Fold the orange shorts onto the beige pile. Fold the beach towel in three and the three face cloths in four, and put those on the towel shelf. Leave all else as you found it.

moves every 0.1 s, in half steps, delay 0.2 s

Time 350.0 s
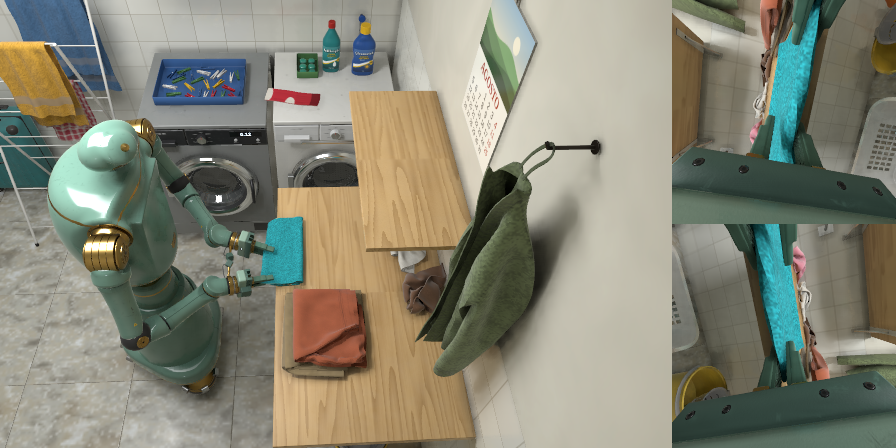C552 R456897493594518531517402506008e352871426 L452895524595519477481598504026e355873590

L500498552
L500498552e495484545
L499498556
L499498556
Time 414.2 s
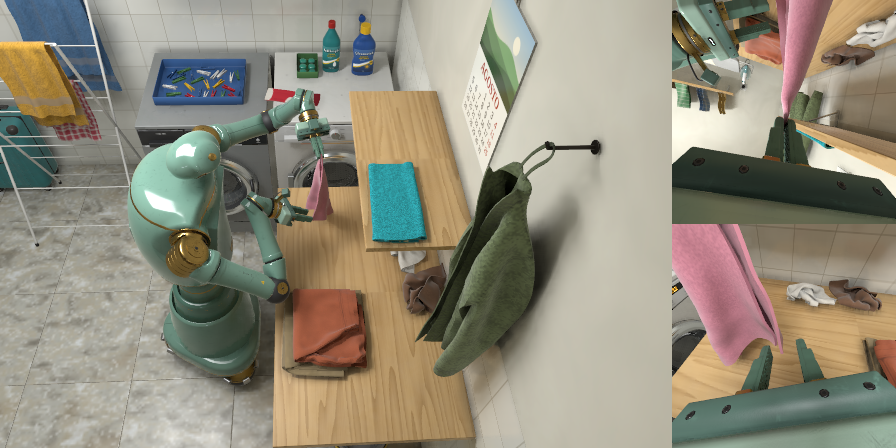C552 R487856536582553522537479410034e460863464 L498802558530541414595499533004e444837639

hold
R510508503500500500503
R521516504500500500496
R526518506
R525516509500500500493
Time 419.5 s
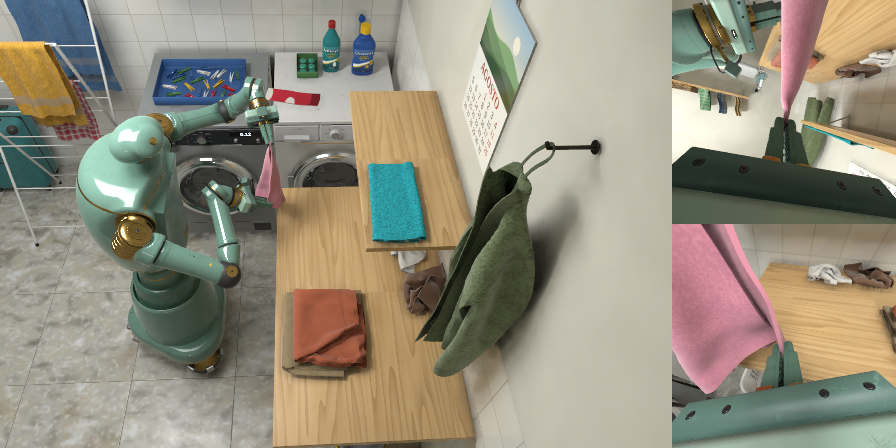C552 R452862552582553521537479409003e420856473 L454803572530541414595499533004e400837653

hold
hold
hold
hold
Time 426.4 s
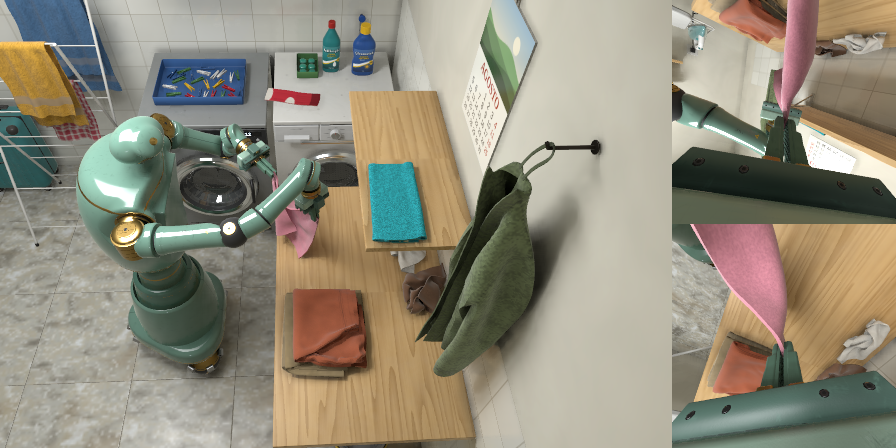C552 R492839517512599493568497573003e431805480 L458817551573517434568499574004e398867630

R536480494479478481500 L497514477496478495500
R529482512486474482500 L496510480495472493500
R521486535493468483500 L494506481497466493500
R516486543496466484500 L491504482497464493500
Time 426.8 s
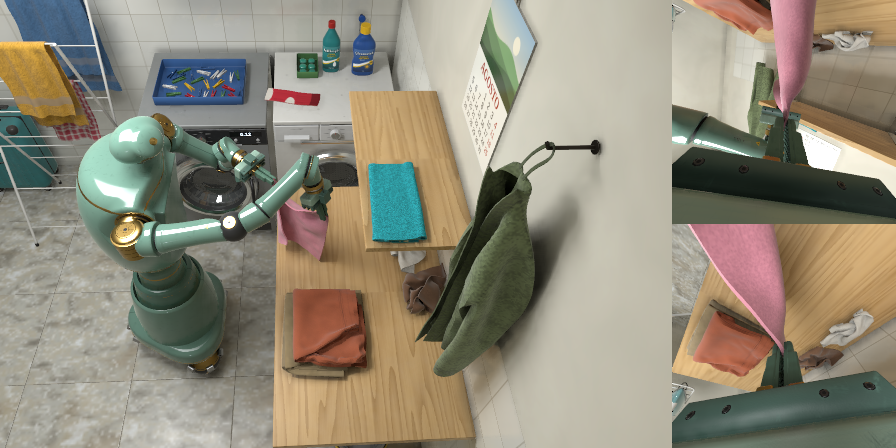C552 R502835514529594481553501585003e430804486 L457820545584512448553499585004e395876613

R513486542498466486500 L491506482497466493500
R514486544499466487500 L491506484499466492500
R514486544497466488500 L489506485499466492500
R512486545497466488500 L489506485499464492500
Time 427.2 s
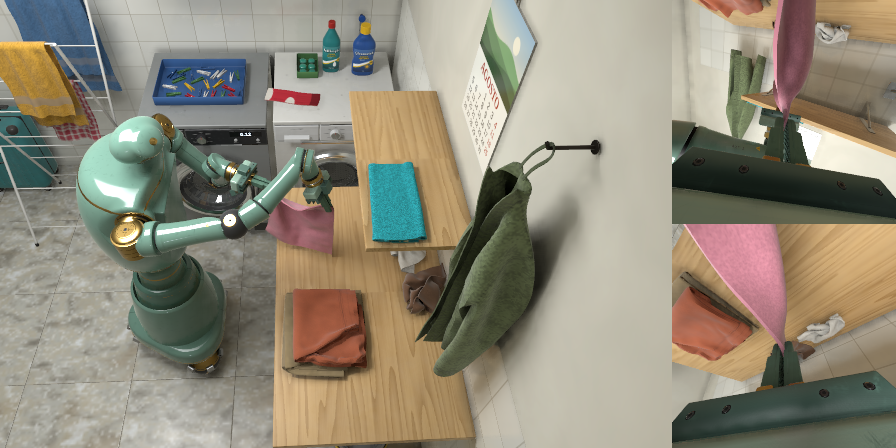C552 R506832523542590487531499595003e430805487 L455821542595506470530499595004e391880598

R509486544497466486500 L489504483499464492500
R511486543497464486500 L488504481497464493500
R512486540497466488500 L487506484497468493500
R506490526499480492500 L492502490500480496500
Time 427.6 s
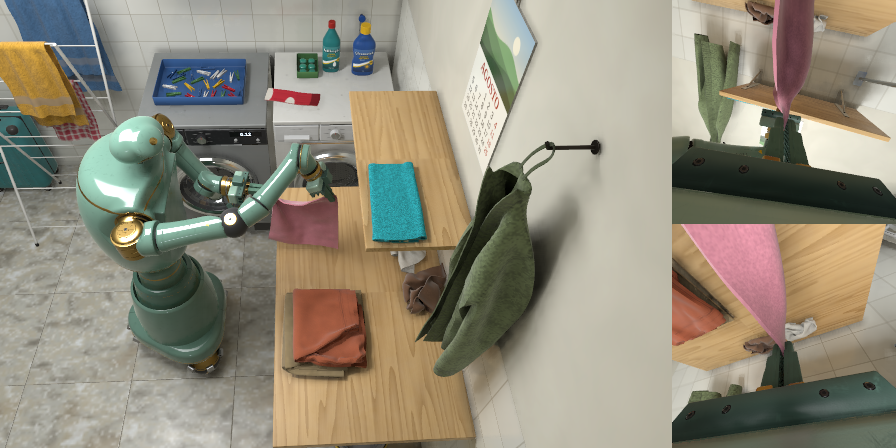C552 R508829532551586495510500599003e430805489 L453823539600501491509499600004e388881588

L497500497
L498500501500498500500
L498500501
R500498500
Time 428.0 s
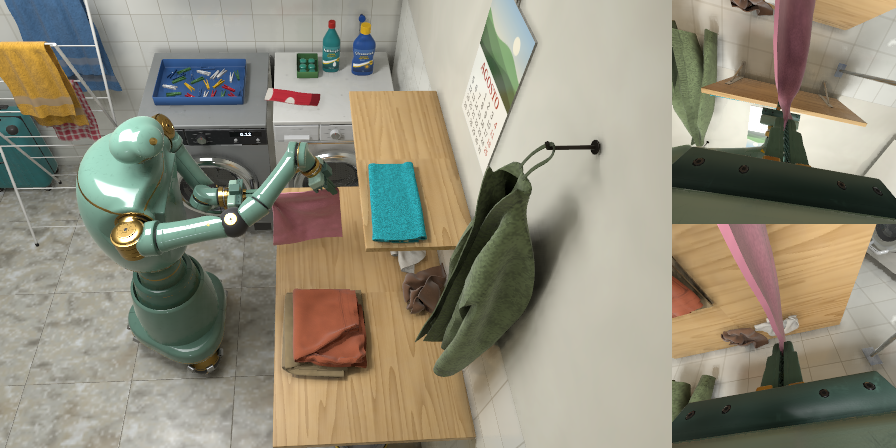C552 R510827538556583502495501600003e430806489 L451823537600498507493500600004e386881581

hold
hold
hold
hold
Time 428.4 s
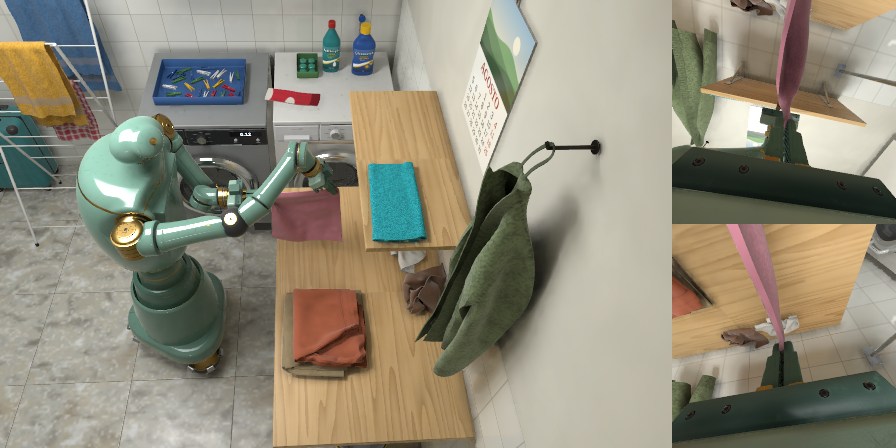C552 R510827538556583502495501600003e430806490 L451823537600498507493500600004e386881581

L496498502
hold
hold
L497498499
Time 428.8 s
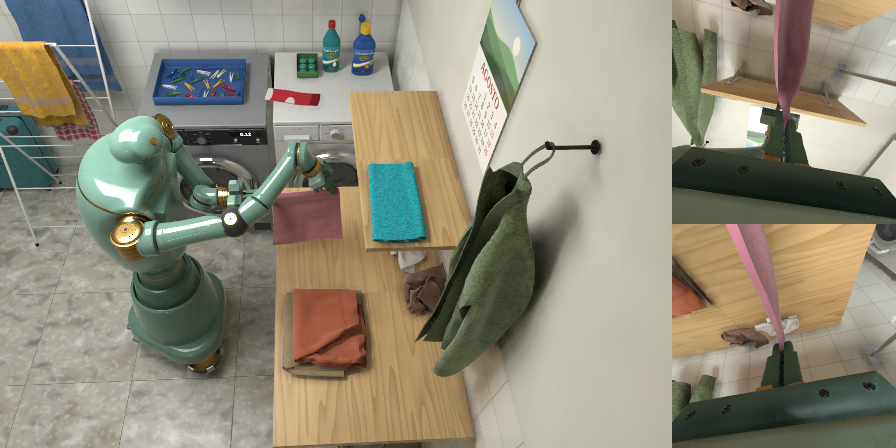C552 R510827538556583502495501600003e430806490 L451823537600498507493500600004e386881581

hold
hold
hold
hold
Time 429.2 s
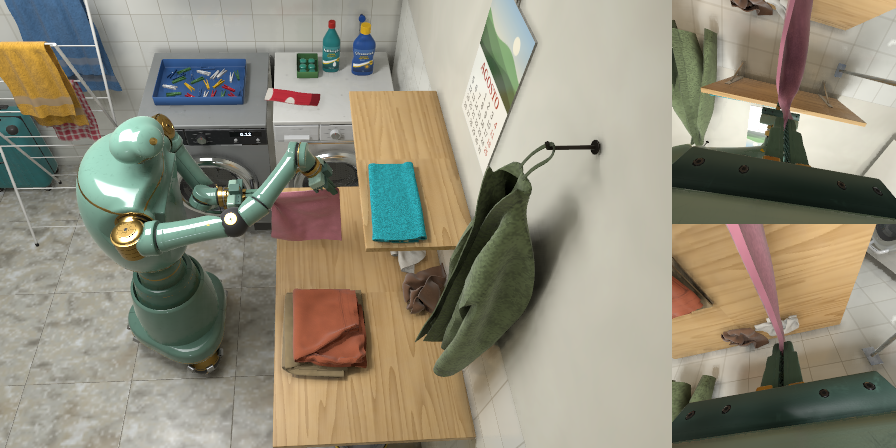C552 R510827538556583502495501600003e430806490 L451823537600498507493500600004e386881581

hold
hold
hold
hold
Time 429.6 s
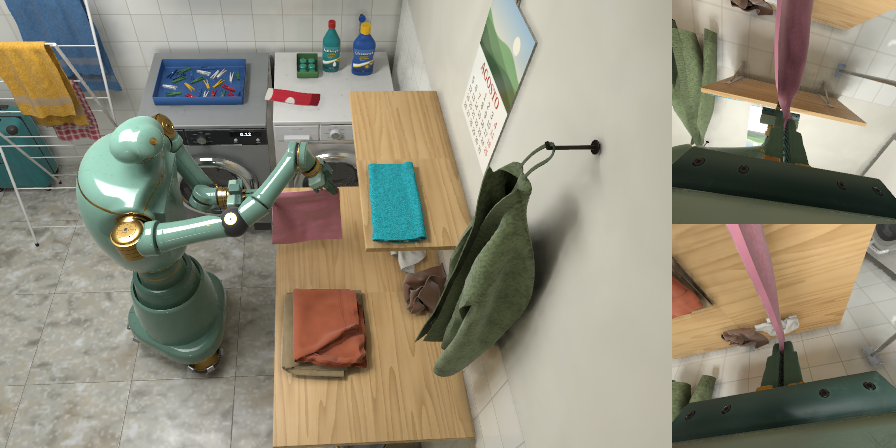C552 R510827538556583502495501600003e430806490 L451823537600498507493500600004e386881581

hold
hold
hold
hold
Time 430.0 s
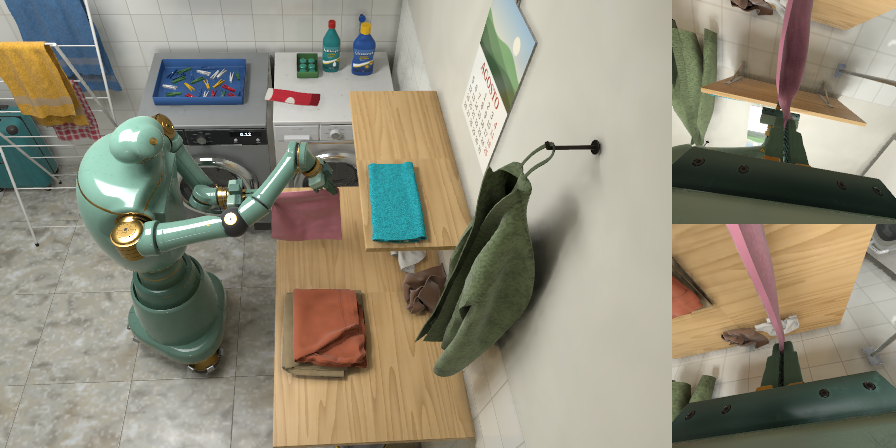C552 R510827538556583502495501600003e430806490 L451823537600498507493500600004e386881581

hold
hold
hold
hold
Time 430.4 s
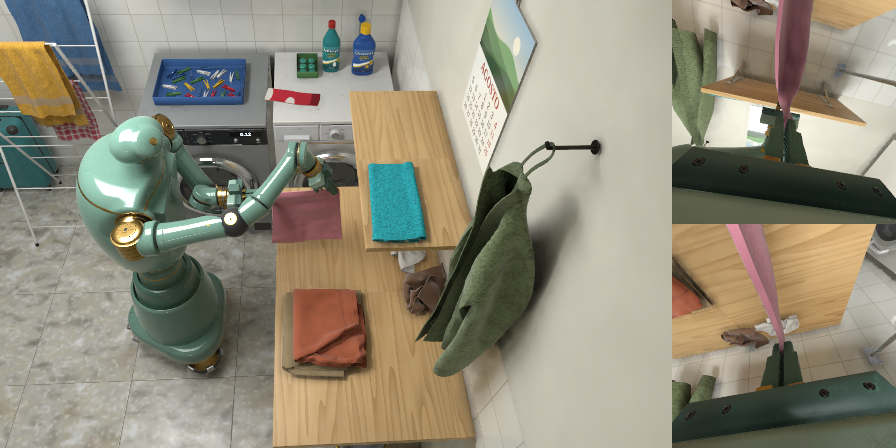C552 R510827538556583502495501600003e430806490 L451823537600498507493500600004e386881581

hold
hold
R495508513 L497506514500512504500
R492516527500498500500 L494514528500524506500
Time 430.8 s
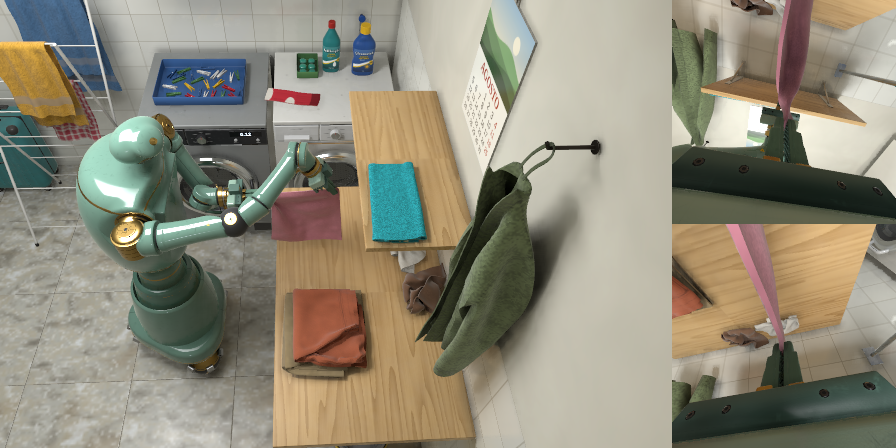C552 R510827538556583502495501600003e430806490 L451823537600498507493500600004e386881581

R490518534 L494516537501530508500
R490516534 L494514537501532508500
R491518532 L494514533501532508500
R491520530 L494516528502530506500
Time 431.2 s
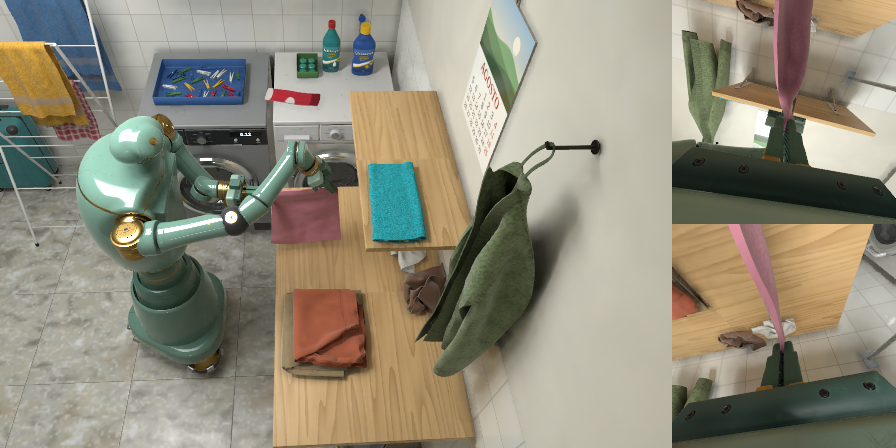C552 R509830542556583502494501600003e430807492 L451826542600502493507500600004e385883590

R494522507 L496518506502520504500
R497524482 L497522482
R501526465 L497524467
R503526464 L494524466
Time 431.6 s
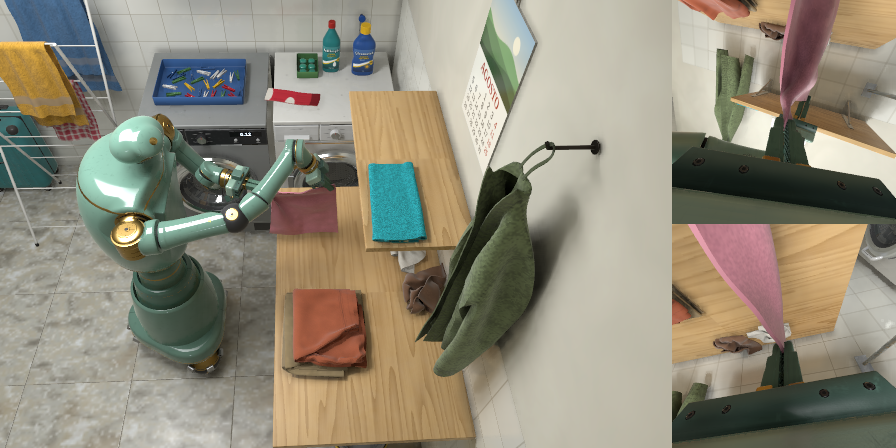C552 R507834548556583502494501600003e429809495 L450829547596506473527500596004e384884606

R500522470 L494526470
R500524470 L496526469
R500528463 L498530464
R500534459 L498532458
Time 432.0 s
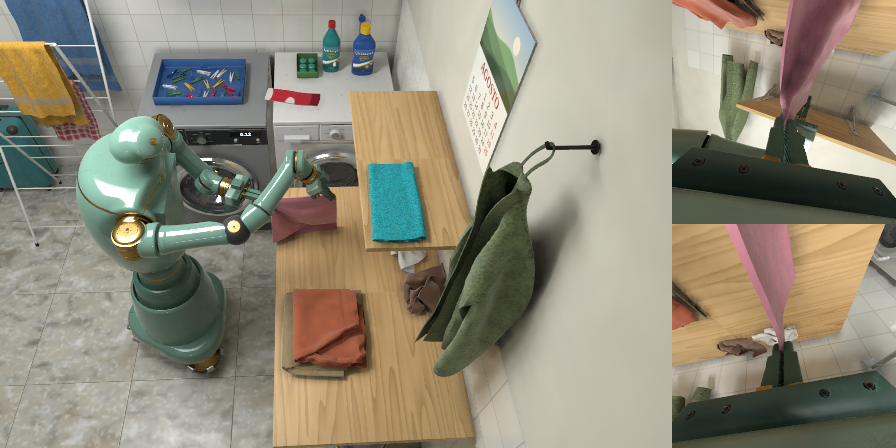C552 R508840541556583502494501600003e431814487 L450835540596507473527500596004e382886604

R500536459 L500532457
R501538456 L500534457
R501538456 L500536457
R500538459 L500538457
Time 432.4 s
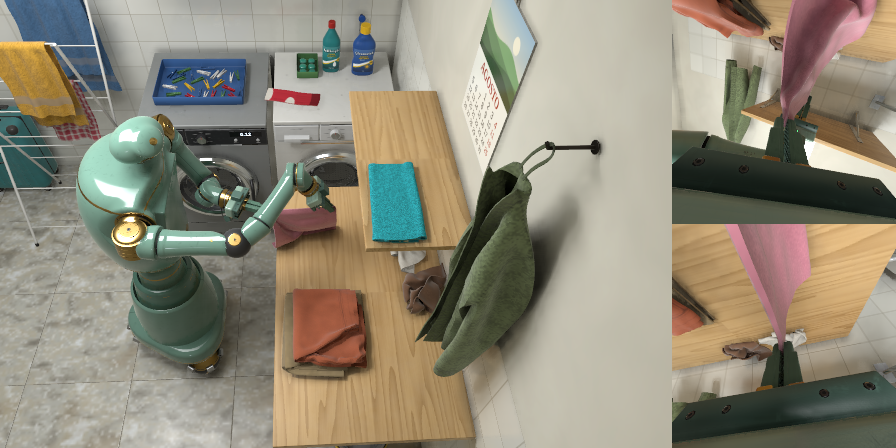C552 R508848531556583502494501600003e431821476 L450842530596507473527500596004e380886599

R501538461 L500540459
R501536461 L499538461
R499538461 L497538462
R502536462 L498538464
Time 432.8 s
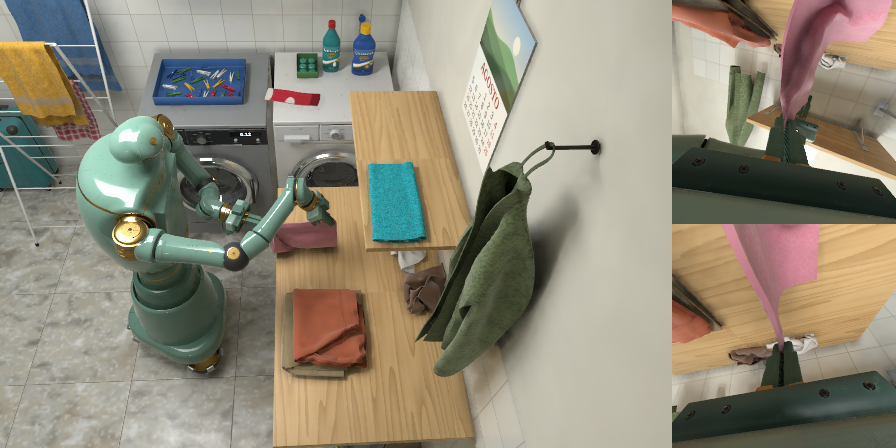C552 R509855523556583502494501600003e430825470 L451850523596506473527500596004e379887596

R500538463 L498538464
R500538463e488516466 L498540464
R501540461 L499540461
R501538461 L500540463
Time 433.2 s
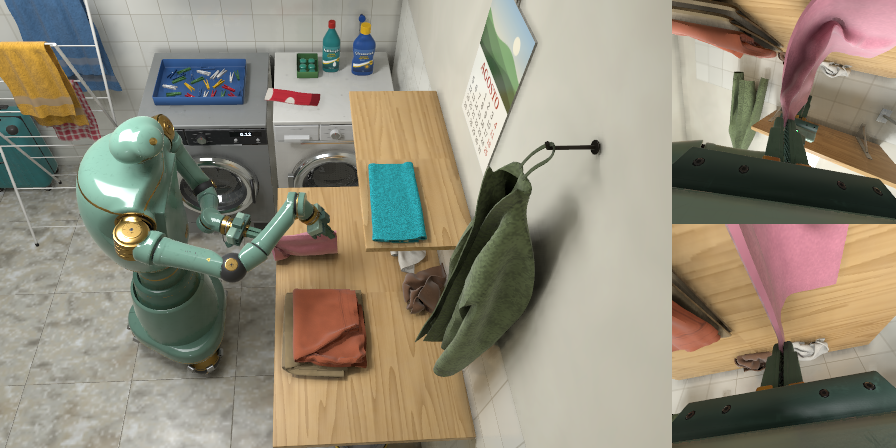C552 R509863515556583502494501600003e428830463 L451858515596506473527500596004e378887592

R501540461 L498542464
R500538463 L499540466
R499524477 L497524477
L497508493
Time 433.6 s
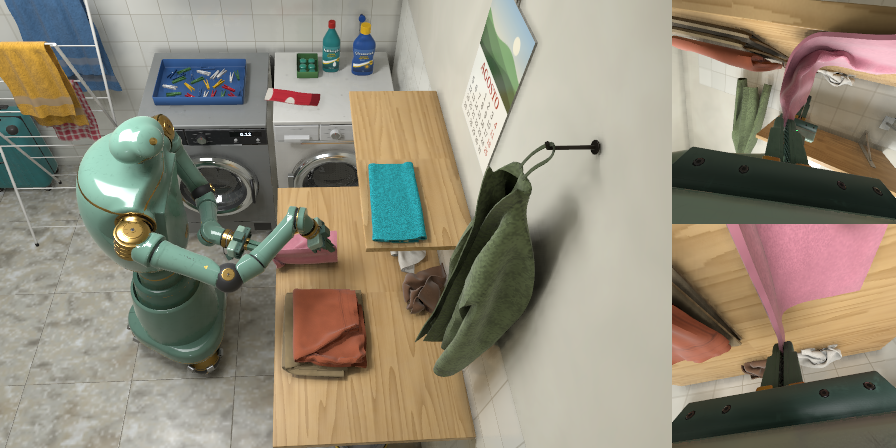C552 R509872507556583502494501600003e426834456 L451867507596506473527500596004e377887588

hold
hold
hold
hold
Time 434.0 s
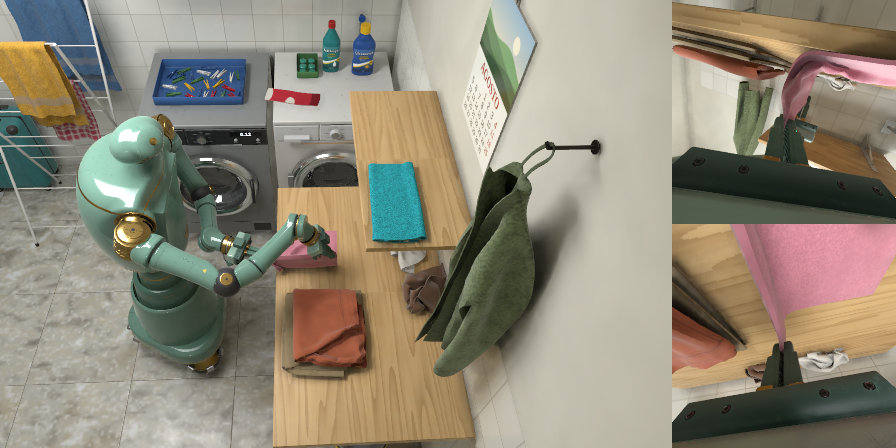C552 R509875504556583502494501600003e425835454 L451870504596506473528500596004e377886586

hold
R502484488 L500480489500504500500
R502470480 L501462476500508500500
R502462473 L499456470500510500500
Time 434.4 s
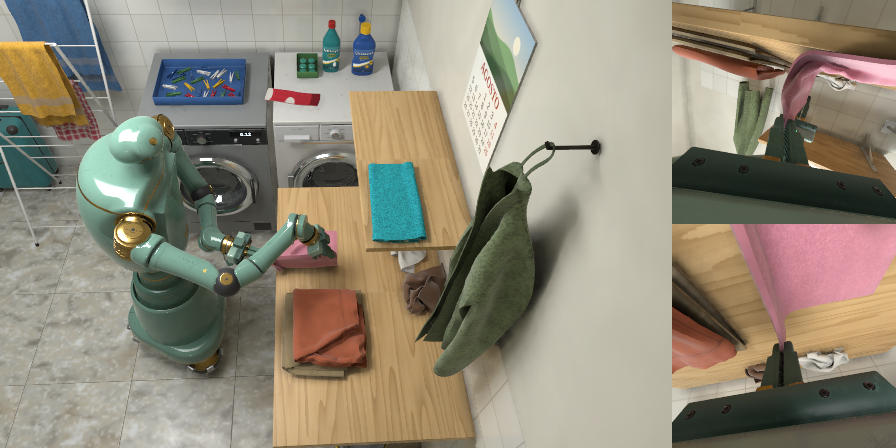C552 R509875504556583502494501600003e424835454 L451870504596507472528500596004e378886585

R502464473 L497460471500512500500
R502472469 L500472468500512500500
R504482464 L499482461500510500500
R503490460 L499490460500510500500
